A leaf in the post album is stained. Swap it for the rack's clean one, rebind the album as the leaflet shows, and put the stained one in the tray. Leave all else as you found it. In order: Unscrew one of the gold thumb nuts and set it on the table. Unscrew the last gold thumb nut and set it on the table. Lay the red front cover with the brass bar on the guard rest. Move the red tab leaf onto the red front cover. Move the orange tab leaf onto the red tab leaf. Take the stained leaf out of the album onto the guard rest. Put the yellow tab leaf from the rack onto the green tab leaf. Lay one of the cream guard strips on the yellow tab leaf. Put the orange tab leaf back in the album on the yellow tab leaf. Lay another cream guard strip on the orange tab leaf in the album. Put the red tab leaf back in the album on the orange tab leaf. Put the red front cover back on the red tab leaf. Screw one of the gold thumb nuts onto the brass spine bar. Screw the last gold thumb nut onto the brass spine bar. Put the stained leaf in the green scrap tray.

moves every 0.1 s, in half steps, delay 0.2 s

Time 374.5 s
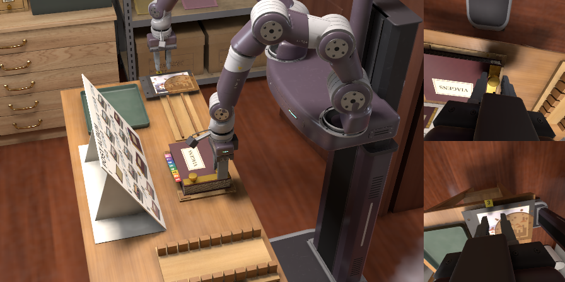C539 R462799731500600500596500527028e502689710 L510797588500600500526500403033e538677589

L502498499498392501500
L502500499498392501500
L502500499500392500500
L503498498500394500500
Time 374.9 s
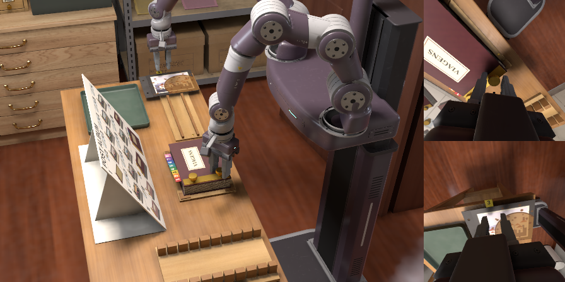C539 R462799731500600500596500527028e502690710 L510797588500600500584500446033e538676589

L503498498498392501500
L502498499498392501500
L503498501500392500500
L503500501500394500500
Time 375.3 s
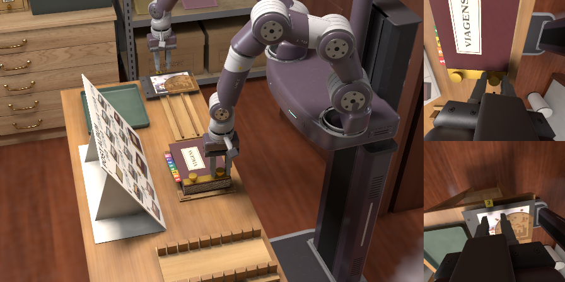C539 R462799731500600500596500527028e502690710 L510797588500600500597500526033e538676589

L503500498500394500500
L503498498500394500500
L502498499500392500500
L502498499500392500500
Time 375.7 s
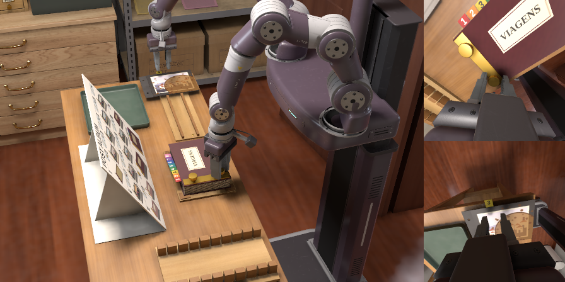C539 R462799731500600500596500527028e502690710 L510798588500600500546500589033e538677589

L502498499500394500500
L502498499500392500500
L503500498498392501500
L503500498498394501500
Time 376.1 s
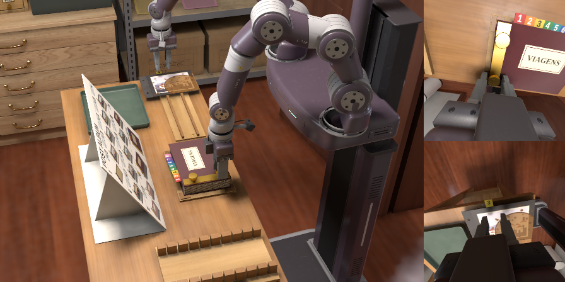C539 R462799731500600500596500527028e502690710 L510797588500600500465500594033e538676589

L502498499500394500500
L502498499500394500500
L502498499500392500500
L502498499498392501500
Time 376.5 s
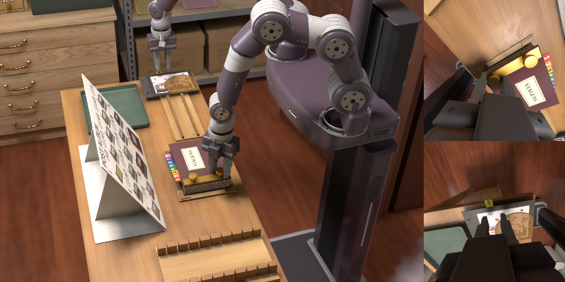C539 R462799731500600500596500527028e502690710 L510797588500600500407500537033e538677589

L502500499498392501500
L504500500500392500500
L503498498500392500500
L502498499498392501500
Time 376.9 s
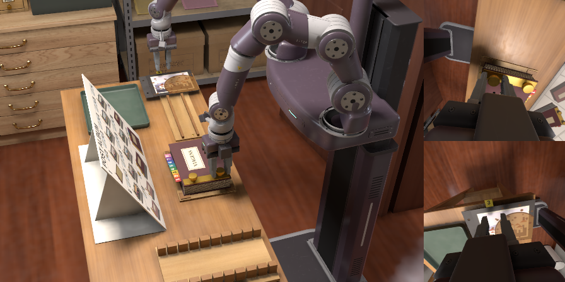C539 R462799731500600500596500527028e502690710 L510797588500600500410500456033e538677589

L502498499498400501500
L502498499500440500500
L502498499500480500500
hold
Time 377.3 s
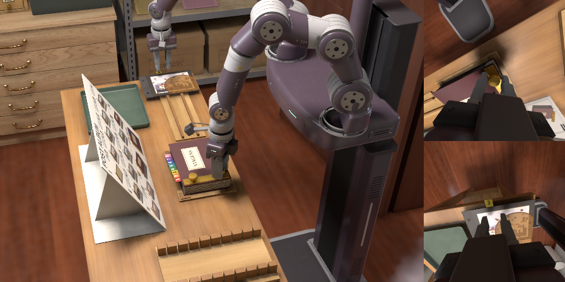C539 R462799731500600500596500527028e502690710 L510797588500600500461500408033e538677589

L503500498500500500492
hold
L502498499501502502492
L502498499
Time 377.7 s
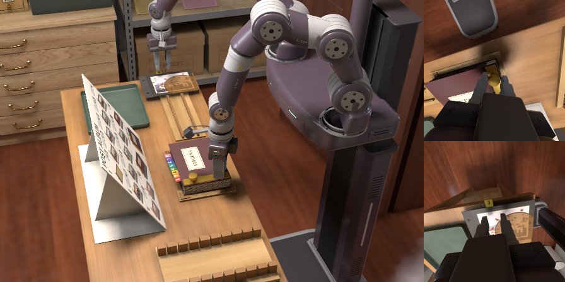C539 R462799731500600500596500527028e502690710 L510797588501600500479500402025e538677589

L502498499500508500500
L502498499500546500500
L502498499501586502492
L502498499501604502500
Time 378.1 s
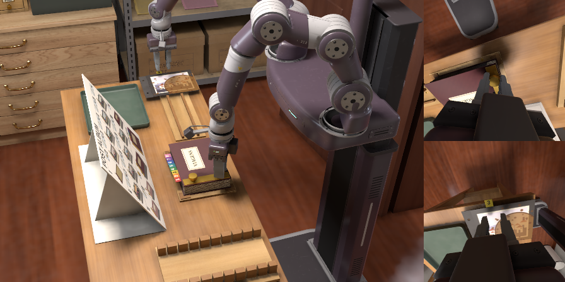C539 R462799731500600500596500527028e502690710 L510797588500600500477500403023e538677589

L502498499500608500500
L502498499502608499500
L503498501503606501500
L503498501502606499500
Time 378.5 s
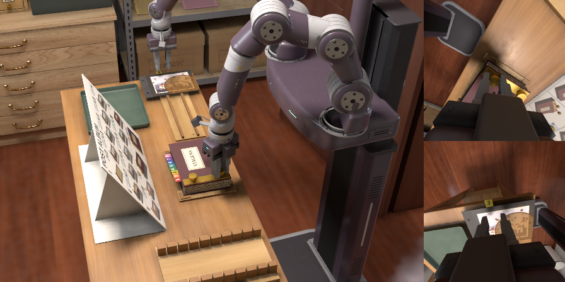C539 R462799731500600500596500527028e502690710 L510798588500600500423500436023e538677589

L503498501502608499500
L502498499502608499500
L502498499502608499500
L503498498502608499500
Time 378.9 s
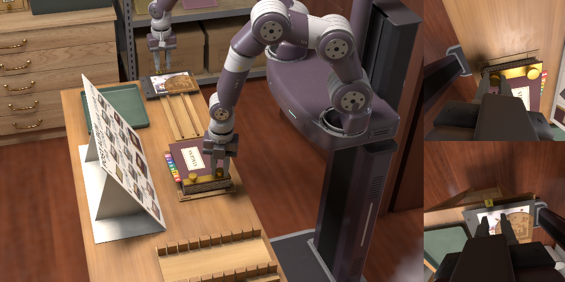C539 R462799731500600500596500527028e502690710 L510798588500600500403500524023e538677589

L503498498500608500500
L503498498500606500500
L503498498502608499500
L503498498502610499500
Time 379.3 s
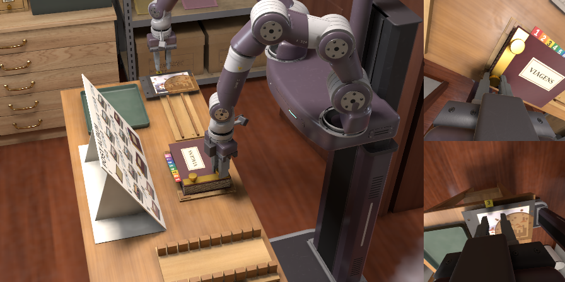C539 R462799731500600500596500527028e502690710 L510798588500600500444500583023e538677589

L503498498502608499500
L503498498500606500500
L503498498500606500500
L503498498502606499500
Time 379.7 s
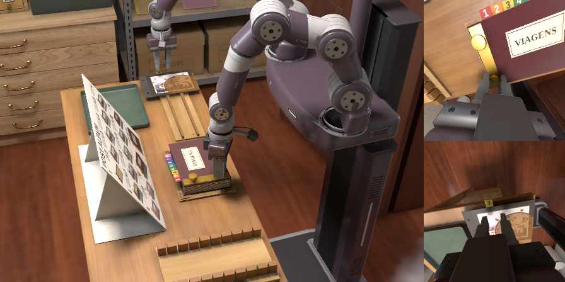C539 R462799731500600500596500527028e502689710 L510798588500600500534500594023e538677589

L503498498502608499500
L503498498502608499500
L503498498502608499500
L502498499502608499500
